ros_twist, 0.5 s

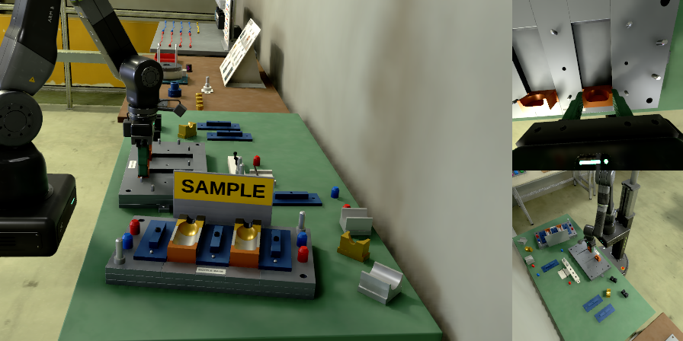R 333 109 913, 0 0 -100, 0 -100 0, 50. Base. Camera 423 -1146 1412, 13 92 -37, 99 -12 6

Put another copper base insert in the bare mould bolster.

twist: {linear: {x: -0.001, y: 0.000, z: -0.003}, angular: {x: 0.00, y: -0.01, z: 0.00}}
gripper: {position: 0.065}
cmd_vel: {linear: {x: 0.000, y: 0.000}, angular: {z: 0.000}}
